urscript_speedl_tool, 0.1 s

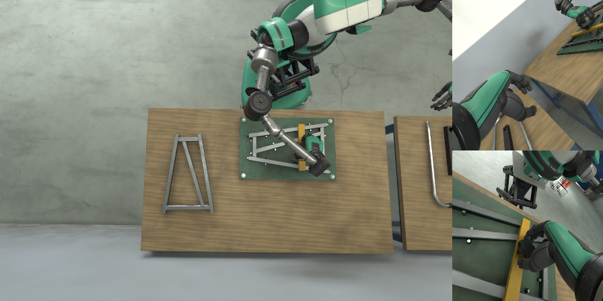R 363 1118 159, -1 100 0, 22 0 98, 46, tips 15 16 125, 23 77 126, 7 77 126, -10 40 66, -21 39 59. L 922 1031 342, -19 91 -38, 41 42 81, 36, tips 15 -21 124, 23 -72 126, 6 -73 126, -10 -41 66, -21 -40 59. Base. Camera 1200, 0 99 12, 100 0 0

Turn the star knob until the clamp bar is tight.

speedl(in_tool([0.000, 0.000, 0.000, 0.00, 0.00, 0.00]), a=5) # right
rq_move(185) # right
set_thumb([0.005, 0.075, -0.028]) # right
set_index([-0.002, -0.030, -0.016]) # right
set_middle([-0.005, -0.083, -0.018]) # right
set_ring([0.000, 0.000, 0.000]) # right
set_little([0.000, 0.000, 0.000]) # right
speedl(in_tool([0.000, 0.000, 0.000, 0.00, 0.00, 0.00]), a=5) # left
rq_move(159) # left
set_thumb([0.000, 0.000, 0.000]) # left
set_index([0.000, 0.000, 0.000]) # left
set_middle([0.000, 0.000, 0.000]) # left
set_ring([0.000, 0.000, 0.000]) # left
set_little([0.000, 0.000, 0.000]) # left
set_base([0.000, 0.000, 0.00])
